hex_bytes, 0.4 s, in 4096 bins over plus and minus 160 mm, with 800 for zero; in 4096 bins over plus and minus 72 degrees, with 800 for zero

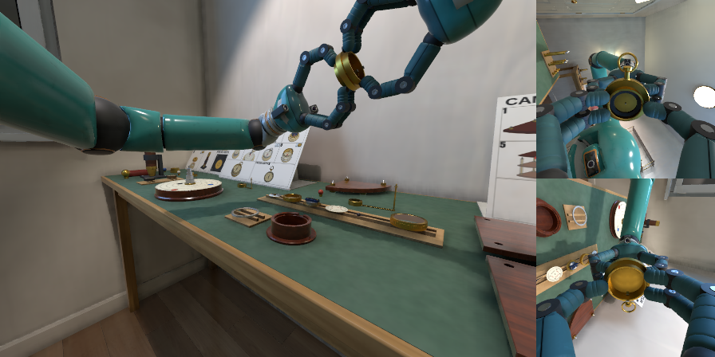R 127 -112 316, -58 39 71, -37 -91 19, 40, tips 0 -29 131, 12 28 130, -12 29 130. L 118 -108 327, 62 -36 -70, -36 -92 16, 37, tips 0 29 130, 12 -26 131, -12 -25 131. Base. Camera 154, 0 17 99, 100 0 0

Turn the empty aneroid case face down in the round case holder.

800800800800800800ABB80071F8628008A98368008AB83F800800800800800800D7B80073F7BA8008897CF8008607CF800800800
